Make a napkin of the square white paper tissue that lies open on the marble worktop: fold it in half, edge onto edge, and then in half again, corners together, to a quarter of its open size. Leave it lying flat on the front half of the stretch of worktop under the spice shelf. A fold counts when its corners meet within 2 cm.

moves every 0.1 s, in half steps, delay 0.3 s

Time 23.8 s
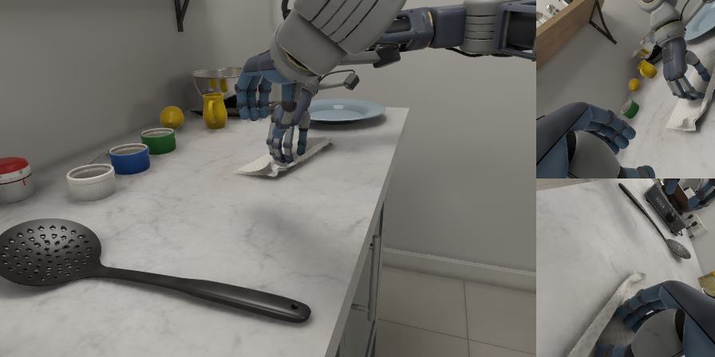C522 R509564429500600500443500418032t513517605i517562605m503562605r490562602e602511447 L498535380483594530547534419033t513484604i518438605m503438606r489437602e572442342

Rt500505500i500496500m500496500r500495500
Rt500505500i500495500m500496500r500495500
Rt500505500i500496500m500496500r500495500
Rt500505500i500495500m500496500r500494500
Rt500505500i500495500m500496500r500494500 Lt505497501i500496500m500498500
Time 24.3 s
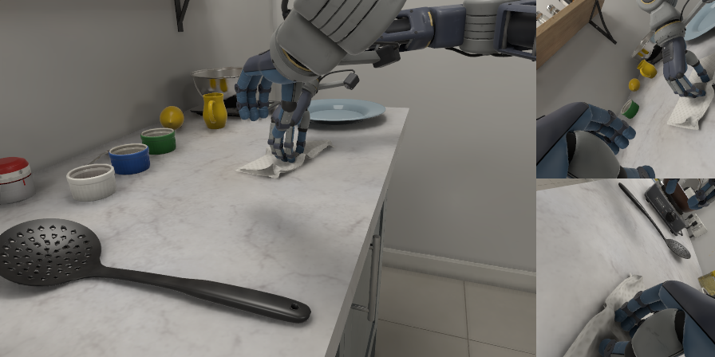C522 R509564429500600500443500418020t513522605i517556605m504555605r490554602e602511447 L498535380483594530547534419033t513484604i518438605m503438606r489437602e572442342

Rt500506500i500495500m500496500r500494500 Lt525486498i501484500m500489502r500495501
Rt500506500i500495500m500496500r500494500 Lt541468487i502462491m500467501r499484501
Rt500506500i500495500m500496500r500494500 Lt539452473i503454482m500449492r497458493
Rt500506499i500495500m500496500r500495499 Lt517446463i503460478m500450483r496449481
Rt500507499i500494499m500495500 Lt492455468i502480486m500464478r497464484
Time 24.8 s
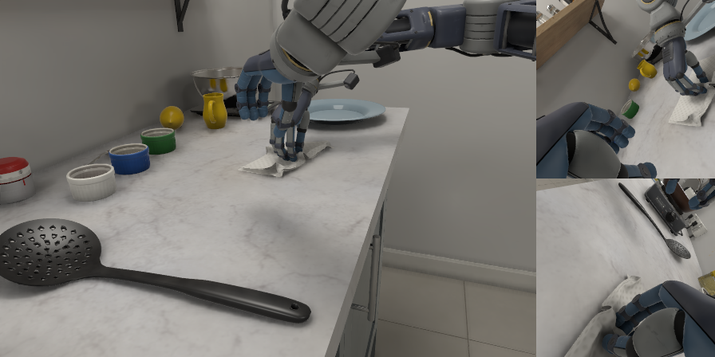C522 R509564429500600500443500418008t513528605i517549605m504550605r490545603e602511447 L498535381483594530547534419034t520480605i518433606m503435606r489437602e572442342

Rt500507499i500494498m500495500 Lt489475481i501492493r499484489
R501504498t500504500i500494498m500495500r500499500 Lt493491493i501495495r500492492
Rt500502499i500498499m500494499 Lt495497499
Rt501507498i500497499m500499499
R502500499t501512496i499494498m500498498 Lt497498500
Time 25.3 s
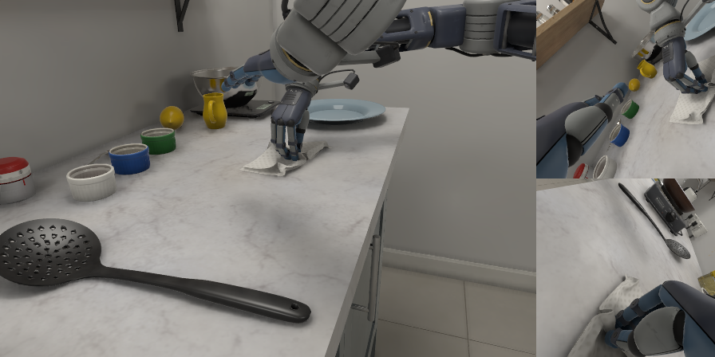C522 R509564429500600500443500418000t512533605i518544606m503544606r490539602e602511447 L498535380483594530547534419025t551416564i522383585m503373588r485384588e572442341

R502490499t501513496
R501472496497500503500 Lt501500499
R498446494491500506500 Lt500500499
R497432490484500510500
R492428486475500517500e511516503 Lt499500500
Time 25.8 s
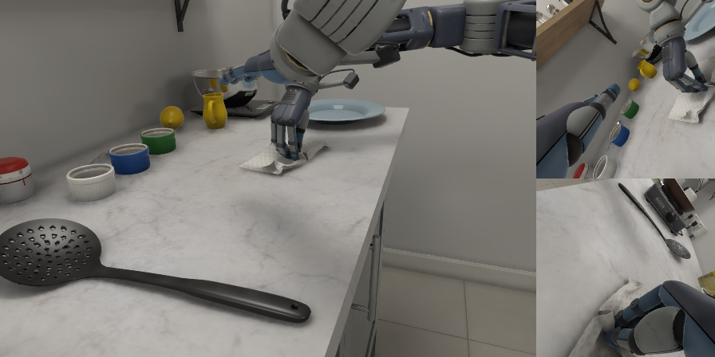C522 R509563429500600500443500418000t512533605i518544606m503542605r490538602e602510447 L498535381483594530547534419025t547413563i523379581m503371586r485378582e572442341

R488434478470500520500e509532504
R485444473465500524500e509550504
R482456470461500527500
R482472470458500528500
R484486469458500528500
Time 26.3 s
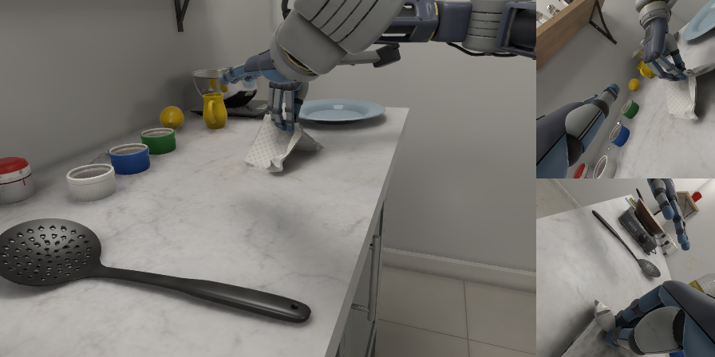C522 R507547425488598484445480419000t512534605i518544606m503543605r490538602e604512447 L498535380483594530547534419025t547413562i523379581m503371586r485378582e572442341

R485494473460500527500
R488500478463500526500
R492504486470500520500e499562488
R497502490481500513500e500532494
R499500496491500506500e501510498
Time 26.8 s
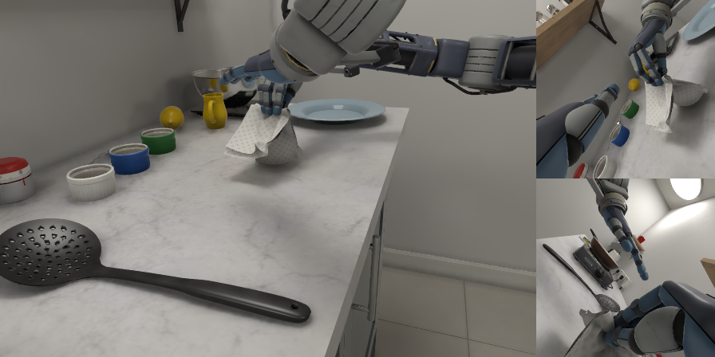C522 R501540417466580450455440434000t512534605i518544606m503542605r490538602e605531446 L498535381483594530547534419025t547413562i523379581m503371586r485378582e572442342

hold
R501498498
hold
hold
hold
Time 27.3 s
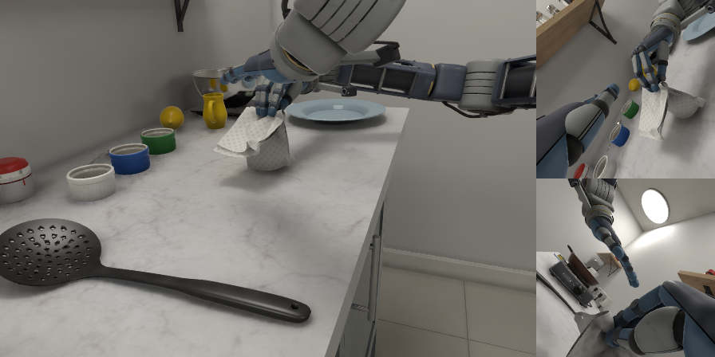C522 R499540415458567439462426445000t512534605i518544606m503542605r490538602e605540445 L498535381483594530547534419025t547413562i523379581m503371586r485378582e572442341

R501498498
hold
hold
hold
R501498498
hold
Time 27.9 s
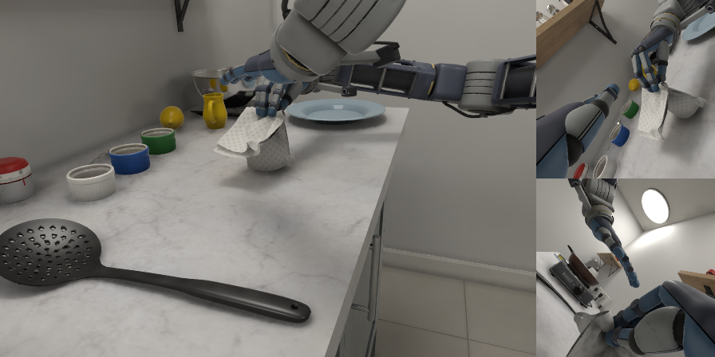C522 R499540415458567439462426445000t512534605i518544606m503542605r490538602e605540445 L498535381483594530547534419025t547413562i523379581m503371586r485378582e572442341

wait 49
R515504519e514486505 L505502503
R531510541e524484506 L509506510500502500500
R543512563502500499500 L513510519500504500500
R550516572503500497500 L517512527501506502500
R553520575503500497500 L521518534501508502500e510518529
R552522571503500497500 L525520541501510502500e511522532
R548528566505500497500 L529524546501510502500e509522533
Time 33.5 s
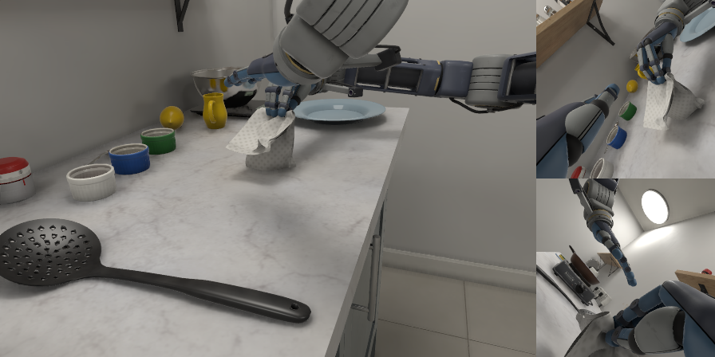C522 R505542422458567439462426444000t512534605i518544606m503542605r490538602e609538446 L499536383483594530546534418025t547413562i523379581m503371586r485378582e572443343

R545534561509500496500 L532524550501512502500e509522533
R539540554509500494500 L531526548501512502500e511524532
R533542547509500494500 L531526548501512502500e511526532
R527538539509498494500 L529524546501510502500
R522532529507498496500 L528522542501510502500
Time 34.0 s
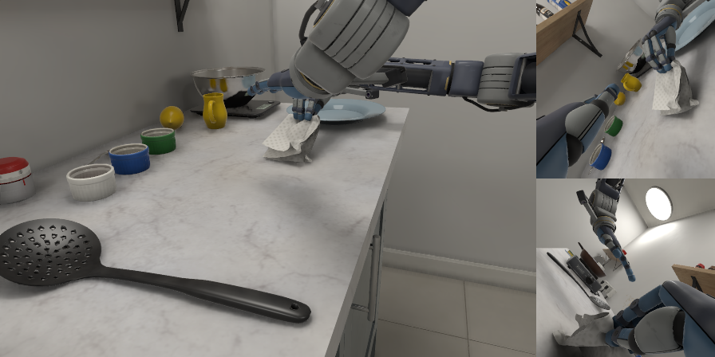C522 R516549440460570442460429442000t512534605i518544606m503542605r490538602e615537446 L505542393484594531539535415025t547413562i523379581m503371586r485378582e575448351

R515522519505500497500 L521516532501508502500
R511512510 L514510521
L508504508501502502500
R502500499
L501498498500500500500
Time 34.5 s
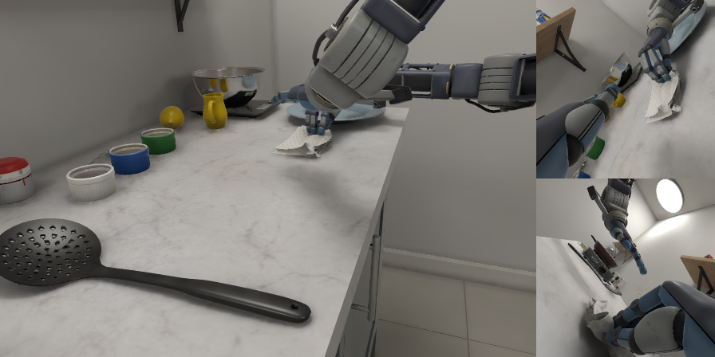C522 R524560451463576447457435437000t512534605i518544606m503542605r490538602e615538446 L513549406486593533529536411025t547413562i523379581m503371586r485378582e577454358

hold
hold
Rt501511497 L502498506
R502496499t501504498i500499499m500503500r499506501 L502500514
R505496503t500492499i500510500m500512500r499512501 L505504526
R508494506t500484499i500516499m500517500r499520501 L506506538e509518518
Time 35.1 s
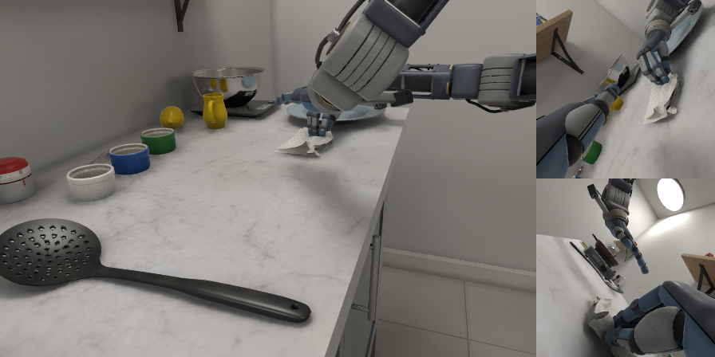C522 R525561452464577447456436437000t512534605i518544606m503542605r490538602e615538446 L514550408486593533528536411025t547413562i523379581m503371586r485378582e578455359

R512490513t500482500i500517500m501513500r500518500 L507508550e510524524
R518482520502502499500t500488500i500511500m500510500r501512499 L507512558e509528527
R525464524507510494500i500504500m500505500r501507499 L509518566e508534529
R532448529512520489500 L510526570e506540531
R540436527514526484500 L510534570e503546534
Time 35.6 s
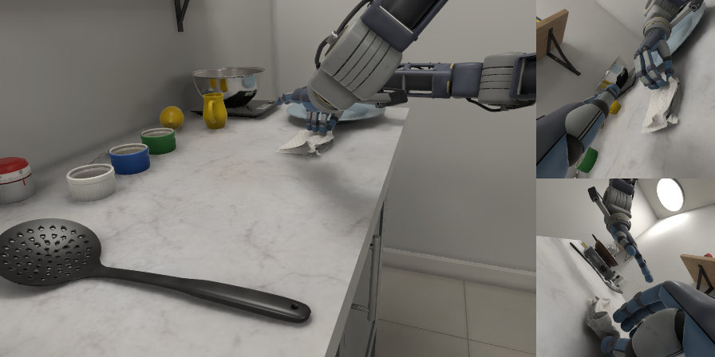C522 R526560454464577447456436437023t512522605i518558606m503557605r488556603e615537446 L515552416486593533528535411025t547413562i523379581m503371586r485378582e579458362

R545430523514530484500 L508540564e501552537
R551426520516530483500 L508548556e501556537
R552426517516530481500 L507554544e500556533
R551426514516530481500 L506550530e499552527
R550430510516528483500 L504544515e500544523
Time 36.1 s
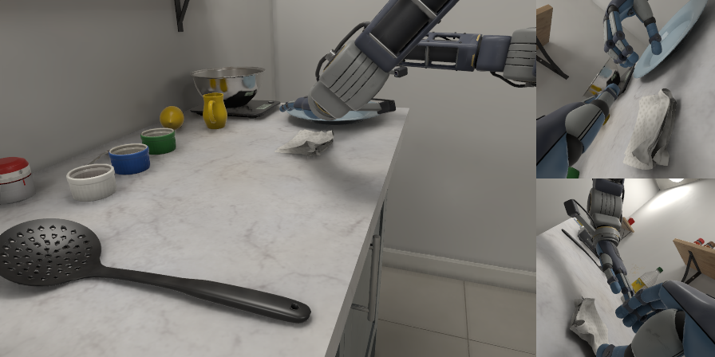C522 R535547462464585462439447441032t512517605i518562606m503562605r489563602e629525447 L517560435486593533529535411025t547413562i523379581m503371586r485378582e581469371

R541442506513524486500 L504532507
R530458503508516492500 L503524503
R515476500505508495500 L502520499
R506490498e505498497 L501520498
R501498496500500500500 L501516498
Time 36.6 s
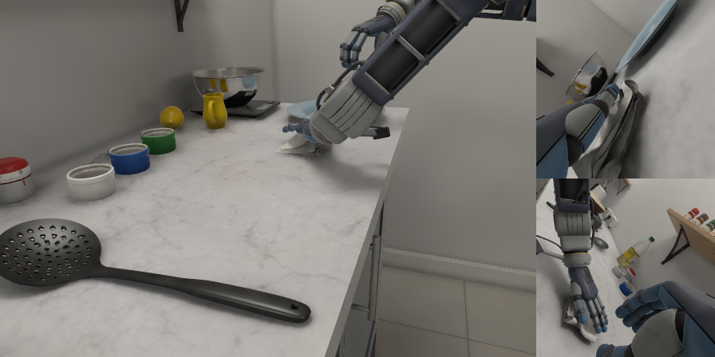C522 R548529466471594483418466454033t512517605i518562606m503562605r489563602e646504441 L518572442486593533528535411025t547413562i523379581m503371586r485378582e581481377

L501510498
Li500501501
R501498498 L499498498
L499480498m501501501
L501460496i500502502
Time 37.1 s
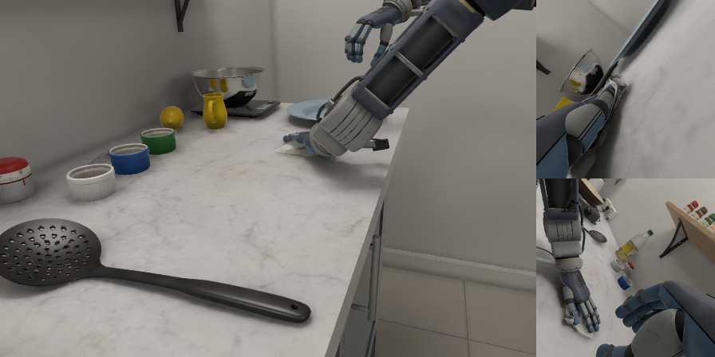C522 R550527467473595486416469456033t512517605i518562606m503562605r489563602e648502440 L518577443486593533528536411026t547413562i523378580m503371585r485378582e581485379

L506446482i500501501
L512446466e515452478
L519462439i500499499e521456478
L524486417e520466482
L522516424e512492497
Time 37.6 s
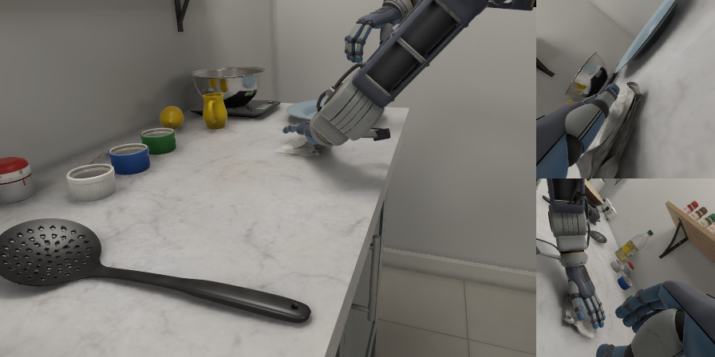C522 R550527467473595486416469456033t512517605i518562606m503562605r489563602e648502440 L518571441485593533529536411025t547413562i522380582m504371586r485378582e581479376

L517538446e505518511
L509548471e499534519
L503542489e497536519
L499530498
L499518498
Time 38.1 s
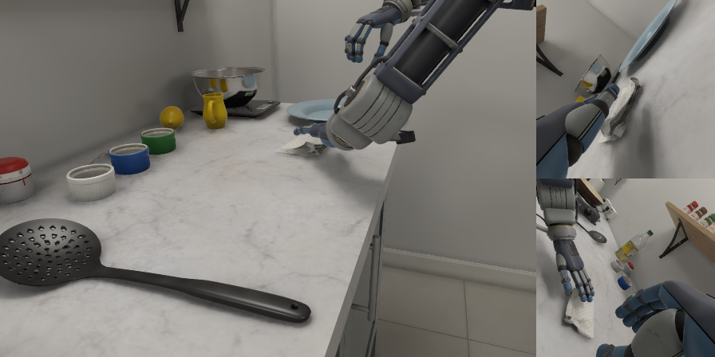C522 R550527467473595486416469456033t512517605i518562606m503562605r489563602e648502440 L523569426485593533528536411025t547413562i523379581m504371586r485378582e585474374

hold
Li500501501
L501502498m499502502
Li500502502
L501498498m499502503r499501501
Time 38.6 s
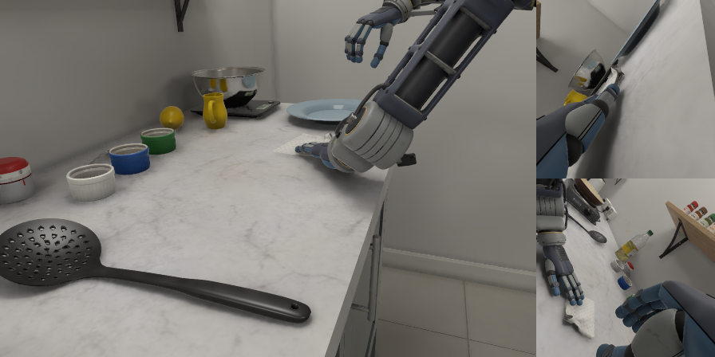C522 R550527467473595486416469456033t512517605i518562606m503562605r489563602e648502440 L523577424485593533528536411026t547413562i523378580m504370584r486378581e584480377

L501484498
L503466495i500502503
L502432483i500501501m500501501
L500408467i500499500m500500499e508420450
L498402447e505414441
L498412430e500416436
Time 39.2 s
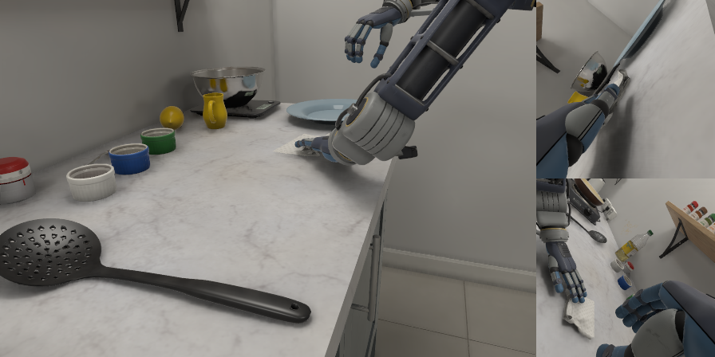C522 R550527467473595486416469456033t512517605i518562606m503562605r489563602e648502440 L523574424485593533528536411025t547413562i523380582m503372586r485379582e584477376

L495422419e493422434
L494434413i500500499e491432432
L494448423i500501500e490446438
L496464439i500500499e492462453
L499480463
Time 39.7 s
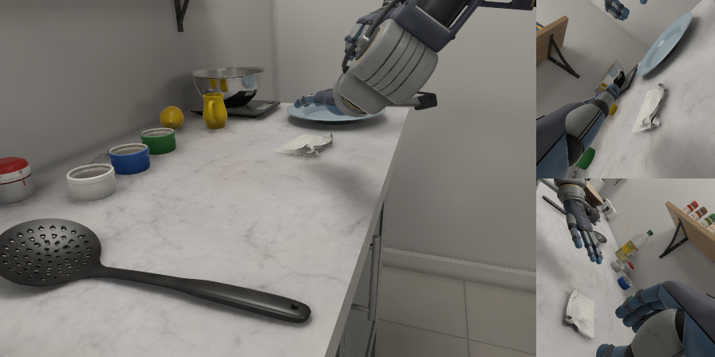C522 R550527467473595486416469456033t512517605i518562606m503562605r489563602e648502440 L522550407485593533528536411025t547413562i523379582m503372586r485379582e585455360

Li500499500
hold
hold
hold
hold
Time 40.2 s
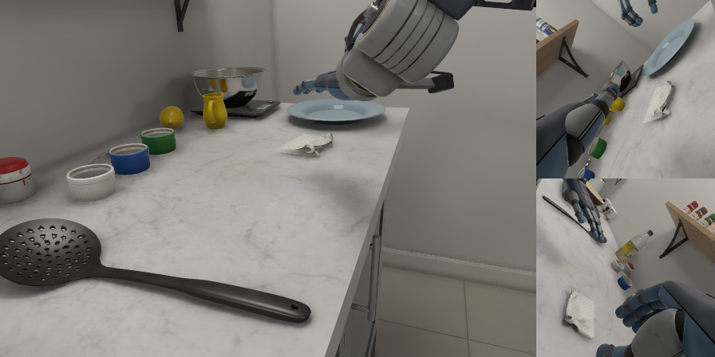C522 R550527467473595486416469456033t512517605i518562606m503562605r489563602e648502440 L521543396486593533528536411025t547413562i523379581m503372586r485379582e583446350

hold
L499498498
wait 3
L508504514500498500500
L517514533500496500500
L527524555500492500500
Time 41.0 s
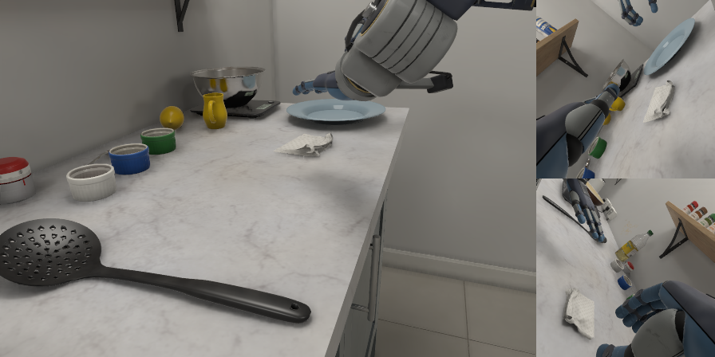C522 R550527467473595486416469456033t512517605i518562606m503562605r489563602e648502440 L521544396486593533528536411025t547413562i523379581m503372586r485379582e583446350

L533532570500490500500e543538547
L537538579501488502500e551548553
L538540581501488502500e552552550
L535542580500488500500e547556546
L532544576500490500500e544560542
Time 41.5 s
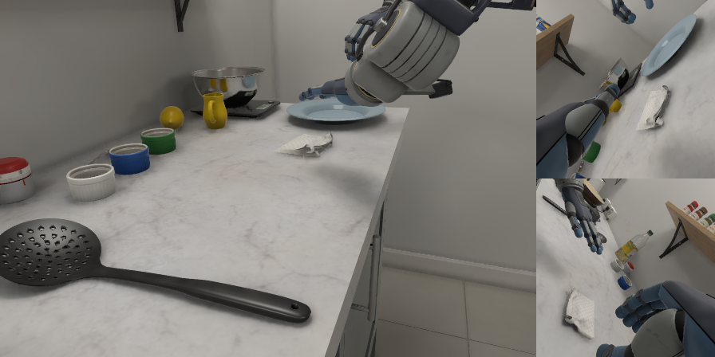C522 R550527467473595486416469456033t512517605i518562606m503562605r489563602e648502440 L526548407484593532533535413025t547413562i523379581m503372586r485379582e589451356

L530544567502490499500
L527540557502490501500
L520536544501492502500
L515530533
L510522522500496500500
